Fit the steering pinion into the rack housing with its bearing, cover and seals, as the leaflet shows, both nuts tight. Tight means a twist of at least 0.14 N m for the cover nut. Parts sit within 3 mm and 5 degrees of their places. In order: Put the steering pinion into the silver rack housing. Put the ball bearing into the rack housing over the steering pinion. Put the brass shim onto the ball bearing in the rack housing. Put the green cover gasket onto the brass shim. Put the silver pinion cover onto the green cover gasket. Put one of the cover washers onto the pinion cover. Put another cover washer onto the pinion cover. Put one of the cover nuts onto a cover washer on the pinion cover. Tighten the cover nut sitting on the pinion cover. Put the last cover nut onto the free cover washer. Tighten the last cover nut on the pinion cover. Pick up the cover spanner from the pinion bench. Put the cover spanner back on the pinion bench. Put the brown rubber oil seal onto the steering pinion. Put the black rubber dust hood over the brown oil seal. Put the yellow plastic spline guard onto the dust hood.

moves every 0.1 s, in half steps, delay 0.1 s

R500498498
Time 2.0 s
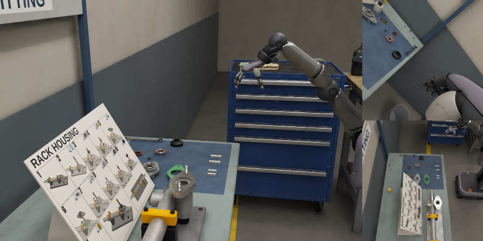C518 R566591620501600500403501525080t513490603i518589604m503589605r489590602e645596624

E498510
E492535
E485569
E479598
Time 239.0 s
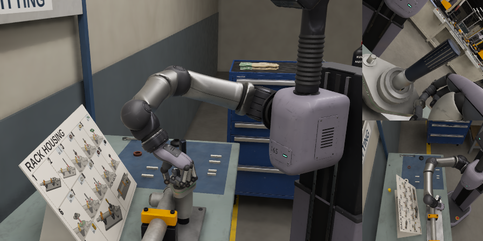C518 R499611453499600500593501463002t514527590i516547591m506537554r492534549e495564527

R500500500498586500500e508478571
R500500500498582500500
R500500500498572500500i501493497r500501499
R502500500500554500500
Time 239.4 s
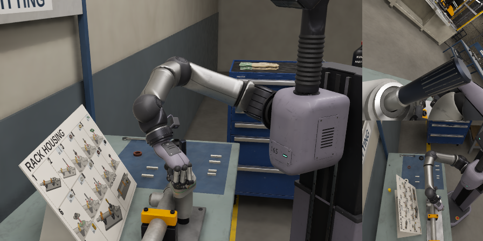C518 R499612453499600500561501421003t514527590i516547591m506538553r492535548e497559539

R502500500500530500500
hold
Rt501507498i501493497r499501500
hold
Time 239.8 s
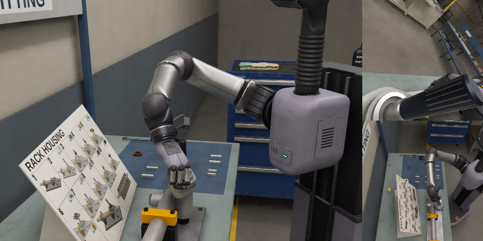C518 R499612453499600500546500411000t515529589i516545591m506538553r492536547e499555544

Rt501507497
Rt501504498i501496498
Rt500500499i500500499r501499500
Rt500498500i500502500
Rt500497500i500503500
Rt500496500i499504500
Rt500493501i499509500m500499504r500499504
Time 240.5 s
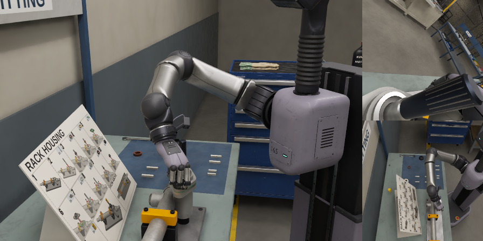C518 R499611453499600500546500411004t514527590i516549592m506538553r492536547e499555544

Rt500496501m500499506
Ri499506500m500499506r500499505
R502500500m500500505r500499505
hold
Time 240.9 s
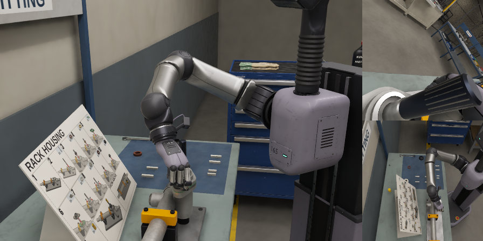C518 R499612453499600500546501411011t514522590i514557591m506536559r492534552e499555544

Rm500500502
hold
R502500498500488500500
R502500498500464500500
R502500498500442500500t500499500
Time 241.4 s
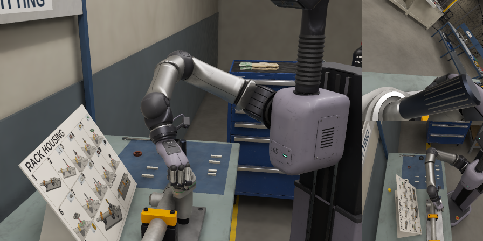C518 R499611453499600500547501412012t514522591i514557591m506536562r492534555e498555543

R502498498500432500500r500500501
R504498498500442500500m500500501
R504498498500466500500
hold
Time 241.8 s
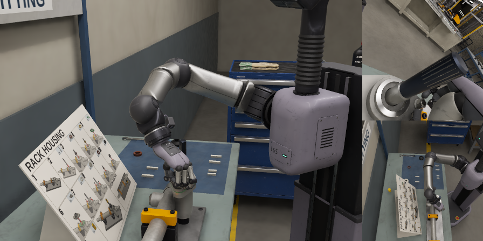C518 R499611453499600500576501435012t514521591i514557591m506536562r492534556e496560537

hold
R502498500500500500500
hold
R502500498500486500500
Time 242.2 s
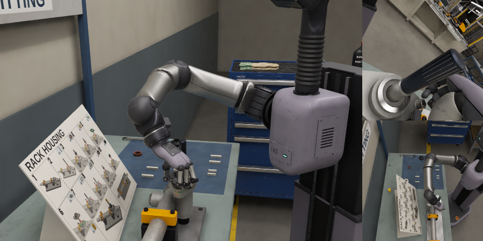C518 R499611453499600500580501440012t514521591i514557591m506536563r492534556e496561535

R504500498500462500500
R504500498500438500500e495522447
R504500498500420500500
R504500498500416500500
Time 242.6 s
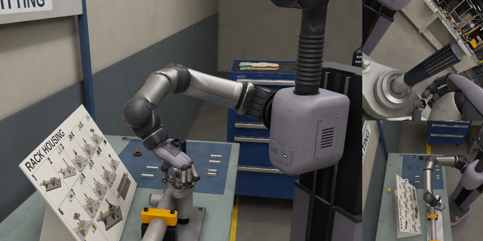C518 R499611454499600499593501463012t514521591i514557591m506536563r492534556e495563531

R506500499502420500500
R506498501502438500500
hold
R502498500500488500500
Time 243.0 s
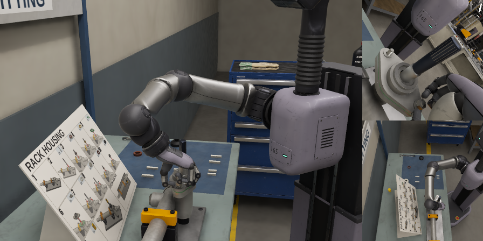C518 R499612454500600499600500507012t514521591i514557591m506536563r492534556e496565519

hold
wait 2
R502498498500500502500t500502500i500499500
Rt501504499i501496499m500500498r500500498
R502498498t500501500i500499500m499500500r500500499
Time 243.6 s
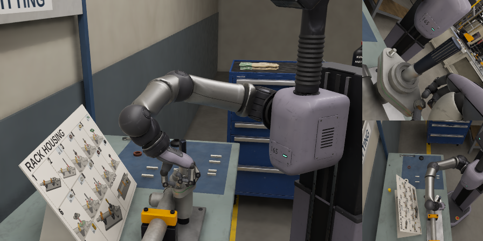C518 R499611454500600499599500510012t514522591i514557591m506536563r492534556e497565517

Rt500503499i500497499m500500499
Rt500503501i500496501m500500501r500500501
hold
Rt500500501i500496501
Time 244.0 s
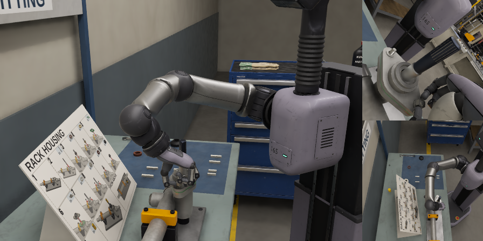C518 R499611454499600499599501510006t514525591i515553591m505536562r492534555e497565517

Rt500497500i501495500
Ri501495500
Ri501495500
Rt500503499i500498499
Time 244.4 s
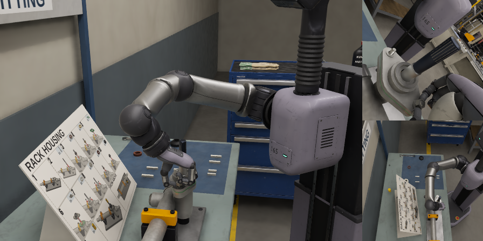C518 R499611454499600499599501510006t514523591i516547592m505536562r492534555e497565517

Rt501506498i501497497m500500498r500500498
Rt501508497i501495496m500500497
Rt501507497i501495497r500500497
Ri501495498m500500497
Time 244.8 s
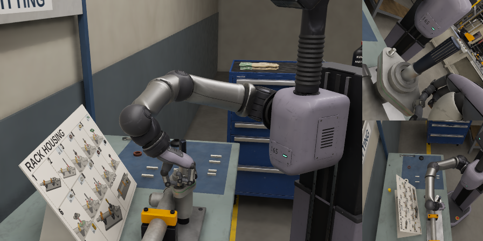C518 R499611453499600499599501510001t515527590i516546591m505536560r492534554e497565517

Ri501494498m500500497r500500498
Rr500500498
Rt500505498i500494497m500500497r500500498
Rr500500498
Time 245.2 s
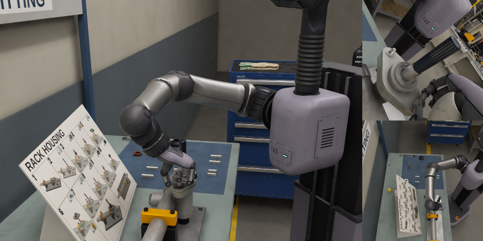C518 R499611453499600499599501510001t515528590i517545591m505536557r492534551e497565517

hold
Rt501506498m500500498r500500498
hold
Rt501511495i502490493m500501499r500501499
Rt503518490i504484488
Rt503520488i504482486
